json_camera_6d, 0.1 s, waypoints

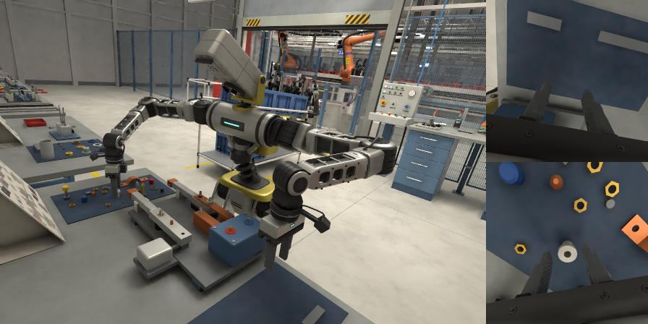R -539 112 1136, -10 93 34, -17 -35 92, 44. L 79 229 632, -10 93 34, -70 18 -69, 45. Base. Camera 588, 10 -93 -34
{"right": {"position": [-0.539, 0.112, 1.136], "rotation": [-0.979, -0.035, -0.200, -0.175, -0.355, 0.919], "gripper": 0.044}, "left": {"position": [0.079, 0.229, 0.632], "rotation": [0.706, 0.311, -0.637, -0.701, 0.178, -0.690], "gripper": 0.045}, "base": [0.000, 0.000, 0.000]}

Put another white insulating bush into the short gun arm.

{"right": {"position": [-0.539, 0.117, 1.138], "rotation": [-0.979, -0.035, -0.199, -0.174, -0.354, 0.919], "gripper": 0.044}, "left": {"position": [0.079, 0.229, 0.632], "rotation": [0.708, 0.302, -0.639, -0.700, 0.180, -0.691], "gripper": 0.045}, "base": [0.000, 0.000, 0.000]}
